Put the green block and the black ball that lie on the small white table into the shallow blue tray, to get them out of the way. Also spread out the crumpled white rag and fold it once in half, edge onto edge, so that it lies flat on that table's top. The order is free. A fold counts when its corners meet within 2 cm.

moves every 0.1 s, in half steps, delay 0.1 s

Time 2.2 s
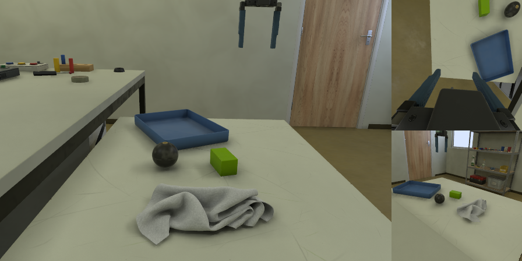C518 R545509470500600500400500499080e470451478

hold
R500504500
R500514500e500514500
R500526500e500528500
R500536500e500538500
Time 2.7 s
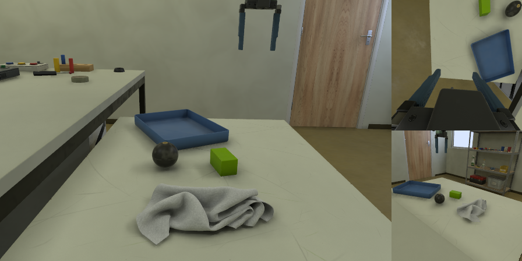C518 R545513470500600500400500499080e470454478

R500546500e500542502
R500552500e500544502
R500546498e500542500
R500540500e500542500
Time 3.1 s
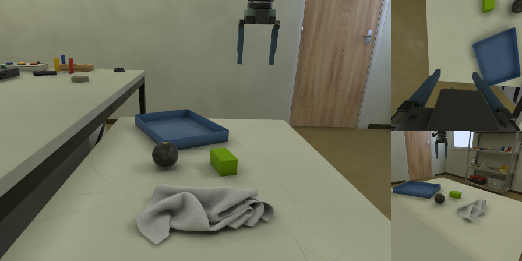C518 R545523469500600500400500499080e470463479

R500542500e500542500
R500542500e500542500
R500540500e500542500
R500538500e500542500
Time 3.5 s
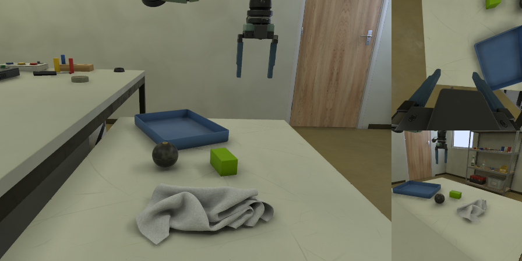C518 R545532469500600500400500499080e470473479

R500542500e500542500
R500542500e500540500
R500540500e500540500
R500538500e500540500
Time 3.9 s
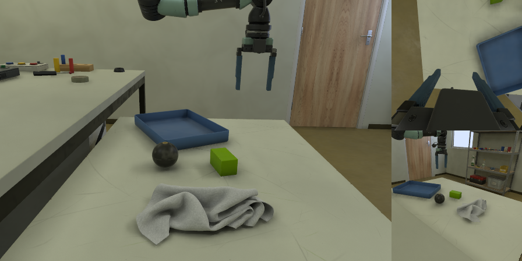C518 R545540469500600500400500499080e470480479

R500536500e500540498
R500528500e499536496
R500514500e500522498
hold
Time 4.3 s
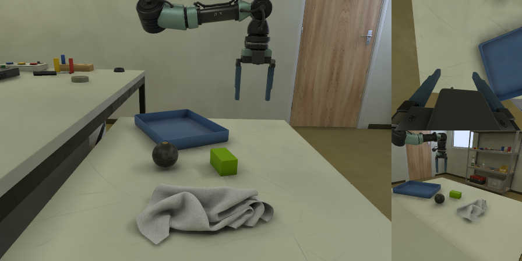C518 R545547469500600500400500499080e470489478

hold
hold
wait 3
R500500500
Re499506496
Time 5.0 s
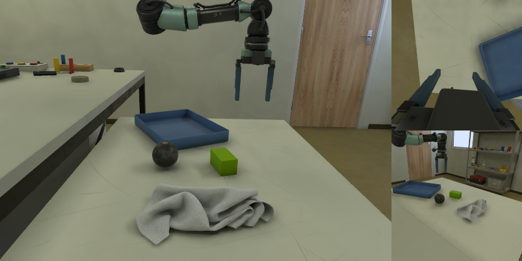C518 R545547470500600500400500499080e470489478

Re501512494
R500498500e501516494
Re501518494
Re503520494
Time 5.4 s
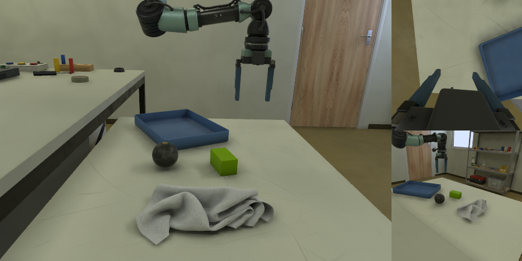C518 R545547469500600500400500499080e470491477

Re503522492
Re503524490
Re505526489
Re507528489
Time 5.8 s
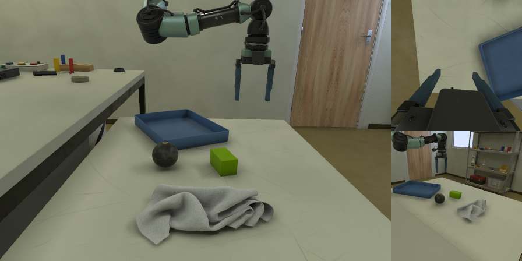C518 R545547469500600500400500499080e471498475

Re507528489
Re507528489
Re507526489
Re509526489
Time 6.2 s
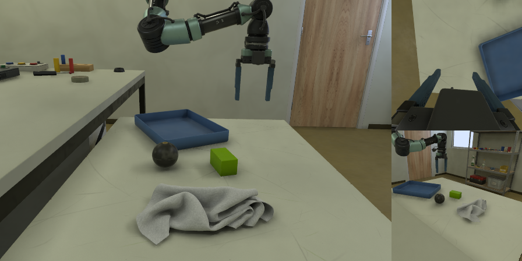C518 R545547469500600500400500499080e472503473

Re509526489
Re509526489
Re509526489
Re509524489
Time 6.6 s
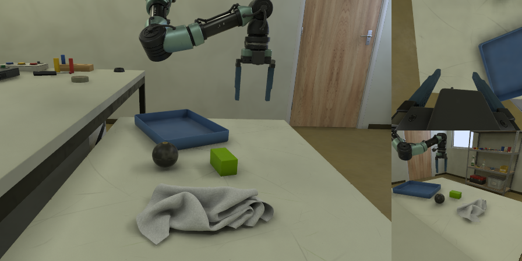C518 R545547470500600500400500499080e474508471

Re509518489
Re505510489
R500502500e502506488
Re501504490
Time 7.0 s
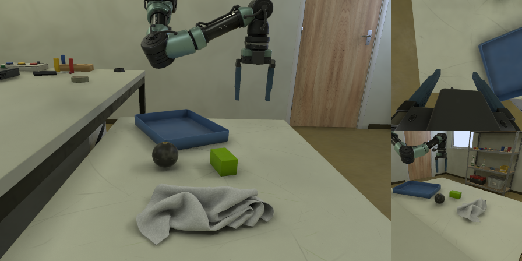C518 R545547470500600500400500499080e475513467

Re501504492
hold
R500502500
hold
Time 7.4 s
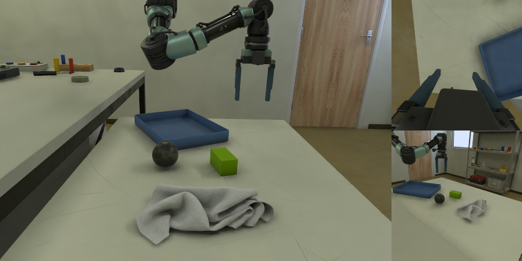C518 R545547470500600500400500499080e476513466

hold
hold
R484504482e477490491
R465504464500498500500e454474484
R449504446e431458481
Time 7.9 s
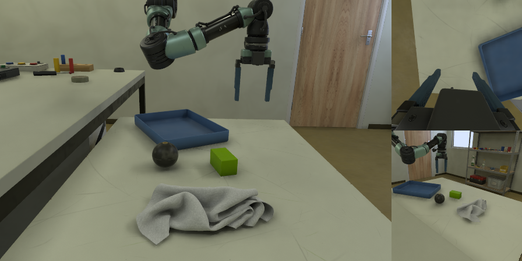C518 R543548467500600500400500498080e471510465

R437506436500496500500e419442482
R432508430e418434486
R432508428500498500500e425434494
R432508428500498500500e436458504
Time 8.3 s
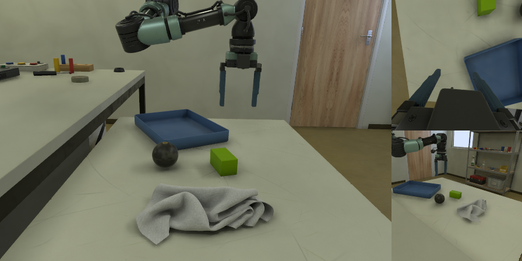C518 R529549453500600500400500496080e453497462

R432506430500496500500e447484513
R432508430e455492514
R432508428500498500500
R432508430500498500500
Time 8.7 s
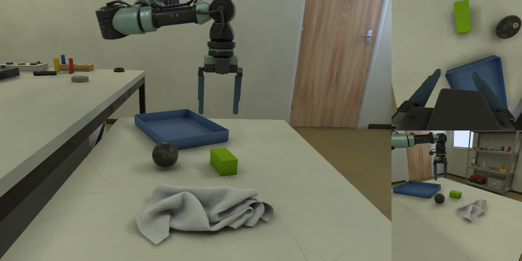C518 R514551437500600500400500494080e443494465

R432506430500496500500
R432508430
R434508430498498500500
R434508430498496500500
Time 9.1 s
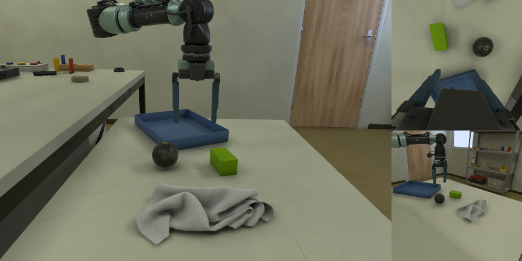C518 R499553421501600501400501492080e438494467

R437506434e496484499
R449506448e501488496
R465504464498498502500e504496498
R484502482e504498498
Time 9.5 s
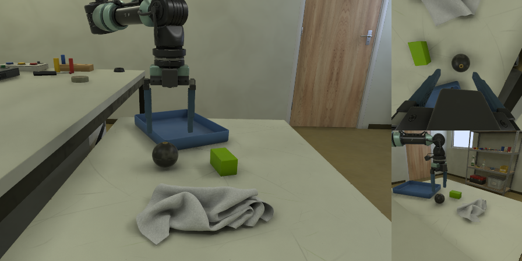C518 R486554409501600501401501490080e438492466

hold
hold
hold
R502524498
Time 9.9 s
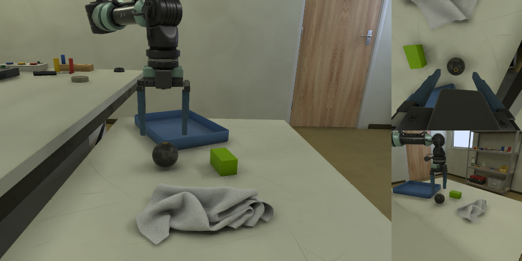C518 R485554407500600500401500489080e438491466

R502548498
R504560498
R504562498
R502556500
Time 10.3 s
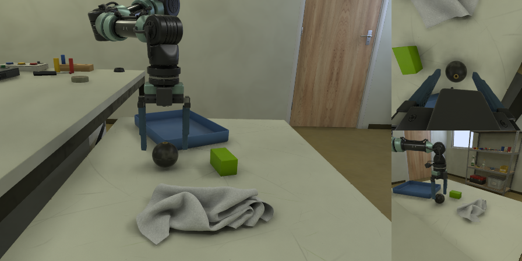C518 R486566406500600500401500489080e441498467

R502546498
R502526498e504506499
hold
hold
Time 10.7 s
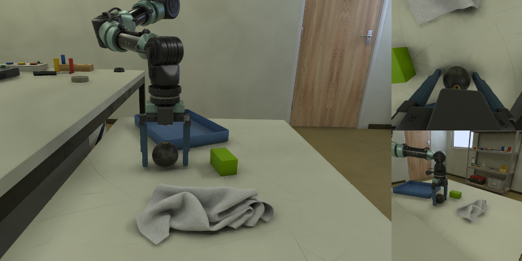C518 R486573406500600500401500489080e442500467

R500498500500502500464
R500500500
hold
hold
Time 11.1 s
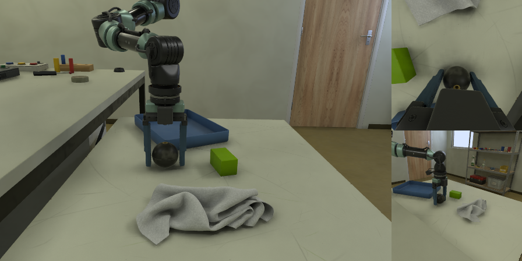C518 R486573406500600500400500490058e442500467

hold
hold
hold
hold
R500472500500494500500
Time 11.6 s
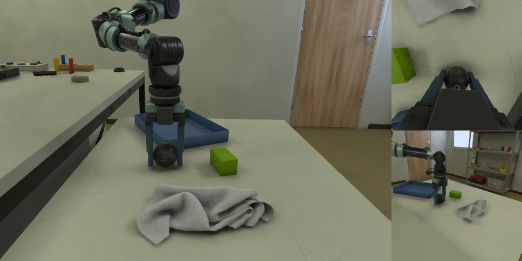C518 R486573406500600500400500490054e442500467

R501442504500488500500
R503420520500484500500
R505416542500480500500e465464509
R513440569502478500500e456478520
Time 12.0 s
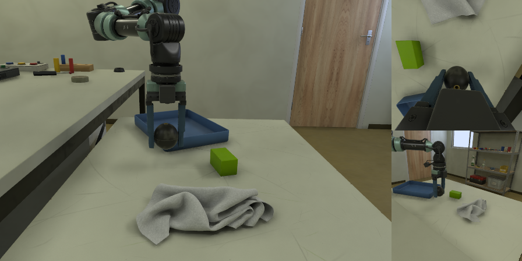C518 R487557411500600499402500478054e437493468

R516470593502478500500e455496526
R518490605502480500500e455504530
R518498607502482500500
R520500606502482500500
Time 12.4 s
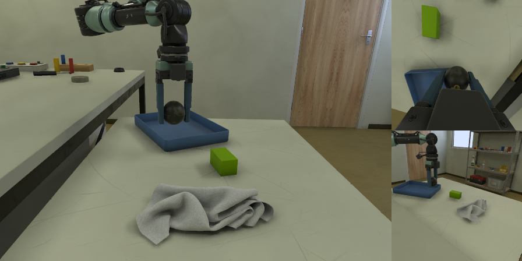C518 R490553432500600499407500463054e427494474

R520508604502484500500
R517534588502486500500e484522520
R513560567502488500500
R507568537
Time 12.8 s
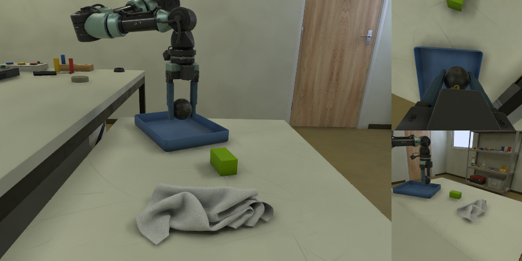C518 R494560452500600499412500453054e423499479

R504562512
R502546502
R500530500500500500515
R500514500
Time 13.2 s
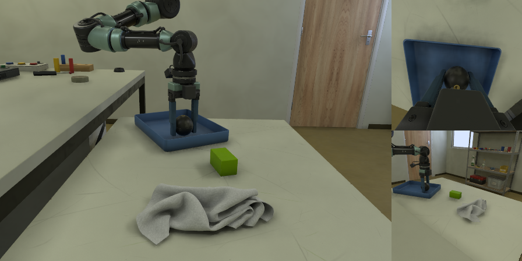C518 R494571453500600500412500452058e424504481

hold
hold
hold
hold
R500472500
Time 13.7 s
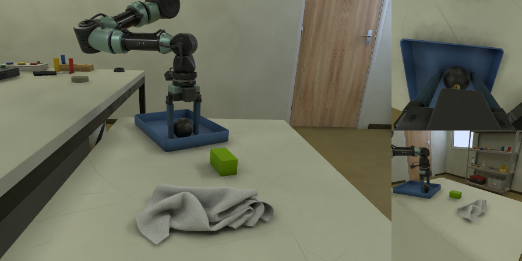C518 R494571453500600500412500452069e424505481

R501444496500502500500
R510426481500506500500e507464477
R519424461500508500500e522458465
R532446437500506500500e541468456
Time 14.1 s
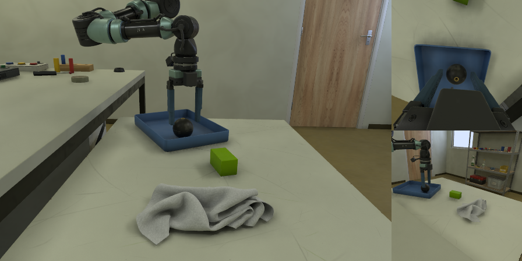C518 R496556449500600500410500456069e426498476

R542472418502506500500e558478452
R548488407500506500500e569484453
R548494405498506500500e571486459
R548496407498506500500e576482462
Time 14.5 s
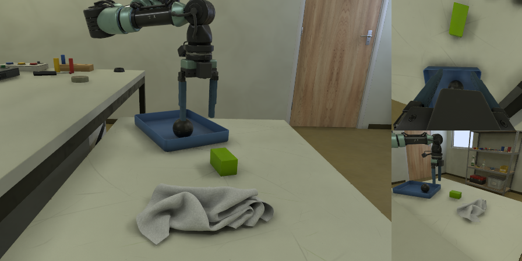C518 R506552429500600501408500460069e441493466

R548498405500506500500
R546504407498506500500
R543512414
R531526440498502498500
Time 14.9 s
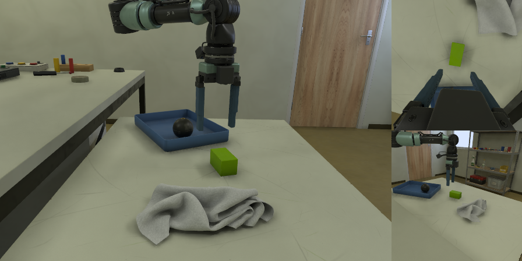C518 R517553409500600501407500464069e461490459

R514536468
R502526486
R499510494
hold
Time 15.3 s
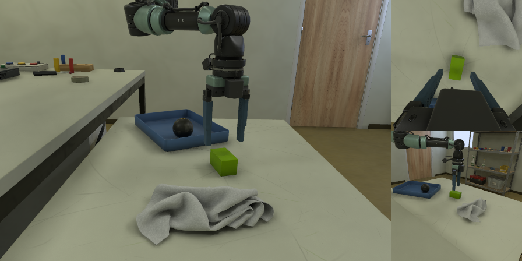C518 R519558405501600501407501464069e466492459

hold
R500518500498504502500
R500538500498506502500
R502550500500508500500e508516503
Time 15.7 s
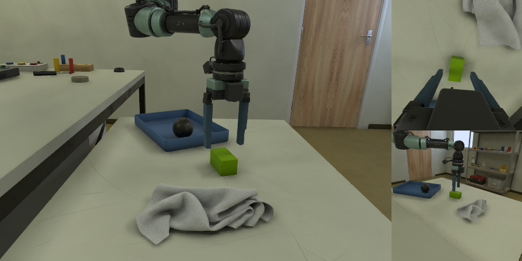C518 R519562405500600500406500466069e466494459

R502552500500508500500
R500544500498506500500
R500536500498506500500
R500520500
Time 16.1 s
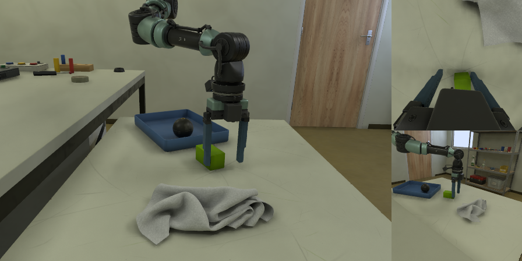C518 R519572405500600499404500471069e468498460

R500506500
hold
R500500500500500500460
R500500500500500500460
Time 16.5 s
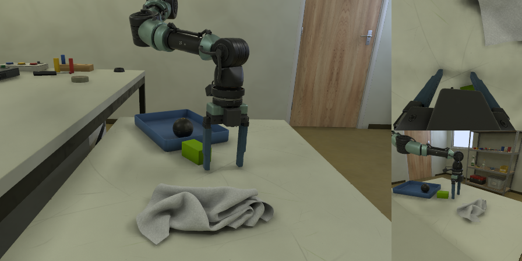C518 R519573405500600499404499472062e468498460

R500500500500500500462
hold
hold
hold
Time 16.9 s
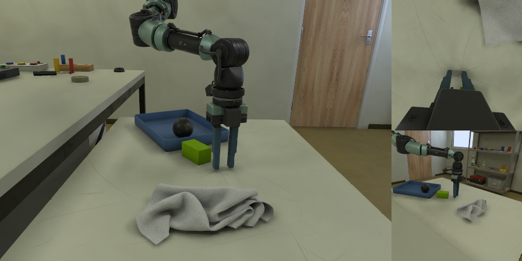C518 R519573405500600499404499472024e468498460

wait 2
R498476502500496500540
R493450507502492500540
R480438517502488500537
R469442526502480500500
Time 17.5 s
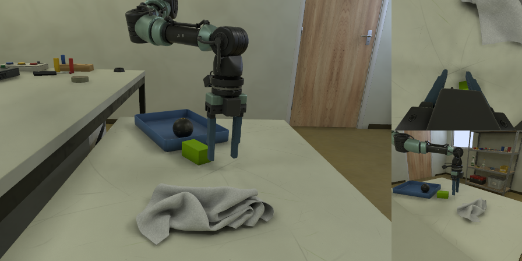C518 R517564407500600500406500466060e463495460

R458462538502474500500e433486509
R451486545500470500500e425494516
R453504542500468500500
R460518537502472500500
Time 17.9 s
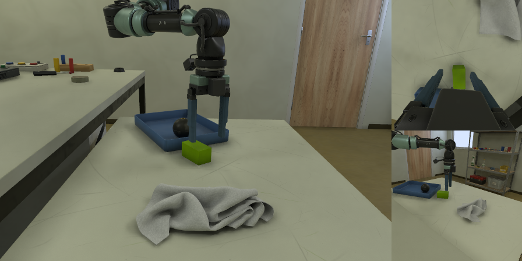C518 R507559416500600499415500447068e448494463

R475538523502484500500
R487554510
R497554504
R500544502
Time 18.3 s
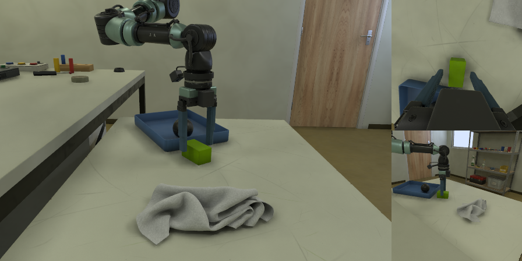C518 R503568419500600500420500441068e444498465

R500524500
R500508498
R500502500
R500500502500500500460
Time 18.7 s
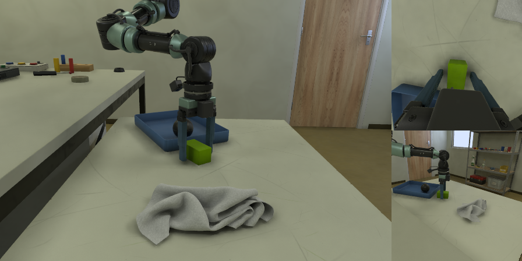C518 R504572419500600500419500441068e445501466

R500500500500500500460
R500500500500500500460
hold
hold
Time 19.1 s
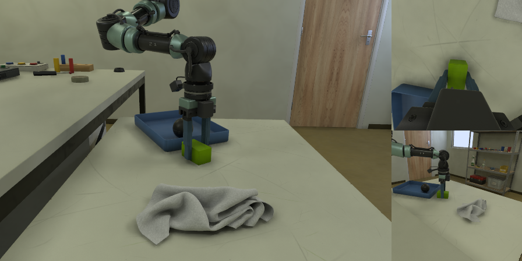C518 R504572419500600500419500441038e445501466

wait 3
R500472500500502500500e495480495
R498442502
R494422519500504500500
R489418542500508500500
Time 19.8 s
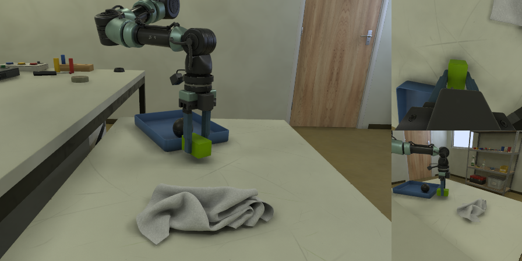C518 R503564420500600500419500442038e442496466

R481442569502508500500
R473470590502506500500e443494530
R473488600502506500500
R471498603502506502500
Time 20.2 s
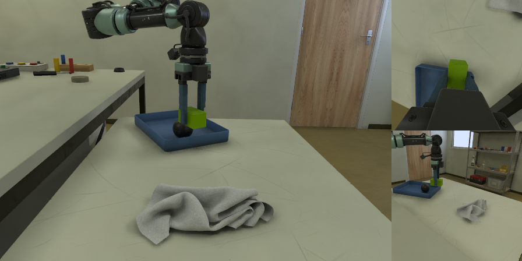C518 R499553436500600499416500446038e430495472

R471502605502506502500
R471502605502506500500e453510544
R471502605502506500500
R473508600
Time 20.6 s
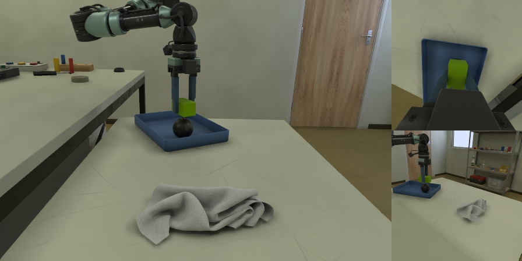C518 R492553459500600499413500450038e419497482

R479534585502504502500
R484560565504504501500
R491568537502502500500
R498562512
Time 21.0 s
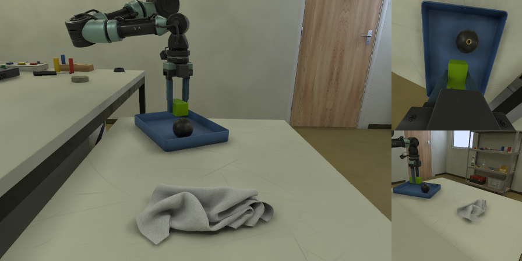C518 R488562476499600501412500452038e414504491

R500546502
R500528500500500500513
R500512500
hold
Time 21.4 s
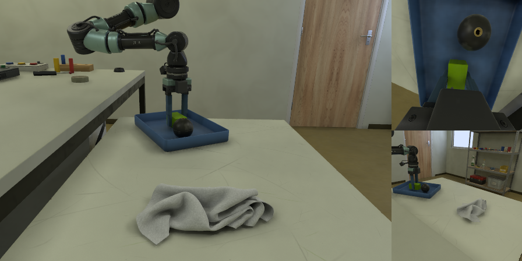C518 R488571476500600500412500453041e415506492

hold
hold
hold
R500474500
R501448496500500498473e496474488
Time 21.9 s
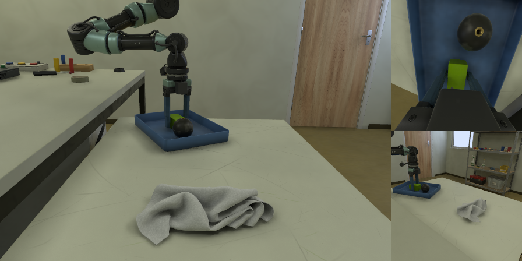C518 R488569476500600500412500453051e414506492

R504430481498502498500e501470480
R507426463496506501500e510472470
R514448436494512499500e518480467
R521476411490518497500
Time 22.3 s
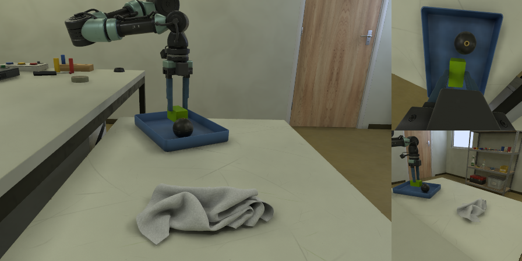C518 R489555470500600498411499455038e415501488

R523494398488520498500
R523500396488520498500
R523500396488520498500
R523500396488520498500e536492465
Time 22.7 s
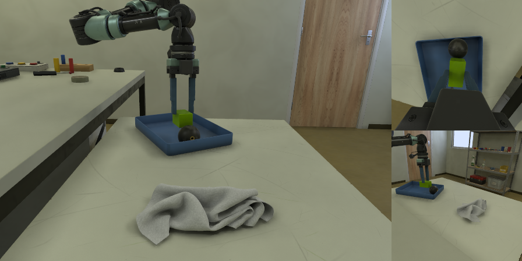C518 R494554448501599490405498470038e422499480

R523500398488518498500e536490467
R521498398488518498500e538492469
R523500398487520496500e541494471
R523500398487520496500e547494470
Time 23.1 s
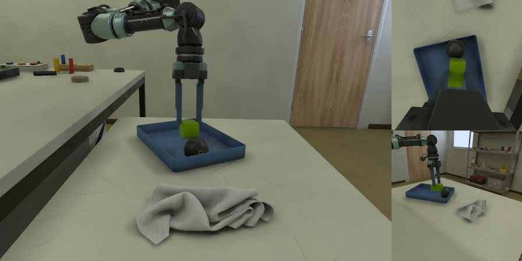C518 R500554423501598481401498486038e433497471

R521498396486518498500e550492469
R521498396486518498500e556490469
R521502398488520498500e559492472
R521506400488518498500e565492473
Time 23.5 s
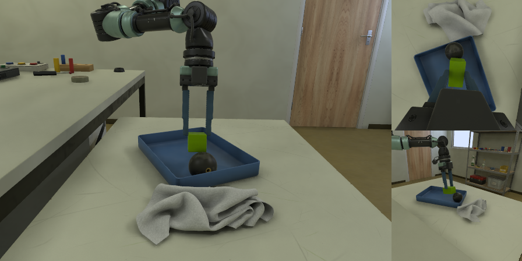C518 R505554400499596472400499501038e446495464

R522518402490512499500e572496479
R519530411494508499500e578500482
R513536432e571502487
R508532455
